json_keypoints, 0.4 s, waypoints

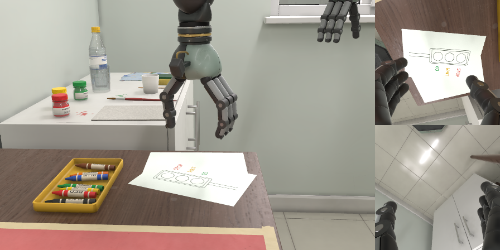R 558 51 1005, 0 0 -100, 0 100 0, 126, tips 0 -75 145, 23 74 147, 0 74 147, -23 74 147. L 526 620 878, -2 -1 -100, 92 40 -2, 91, tips 0 55 145, 23 -54 147, 0 -54 147, -23 -54 147. Camera 13 1084 1088, 73 -62 -29, -65 -76 -1
{"right": {"points": [558.3, 51.7, 1125.3, 558.1, -21.8, 1005.6, 557.9, 124.3, 1005.1], "thumb": [0.0, -75.3, 145.1], "index": [23.0, 73.6, 146.7], "middle": [0.0, 73.6, 146.7], "ring": [-23.0, 73.6, 146.7]}, "left": {"points": [527.8, 621.3, 998.4, 577.1, 642.5, 877.5, 474.9, 598.2, 879.4], "thumb": [0.0, 55.2, 145.4], "index": [23.0, -54.0, 146.9], "middle": [0.0, -54.0, 146.9], "ring": [-23.0, -54.0, 146.9]}}

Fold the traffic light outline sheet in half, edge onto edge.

{"right": {"points": [557.7, 51.3, 1125.7, 557.6, -21.9, 1005.8, 557.5, 124.2, 1005.5]}, "left": {"points": [536.3, 625.0, 950.6, 584.9, 646.9, 829.4, 482.1, 602.2, 831.9], "thumb": [0.0, 55.6, 145.4], "index": [23.0, -54.4, 146.8], "middle": [0.0, -54.4, 146.8], "ring": [-23.0, -54.4, 146.8]}}
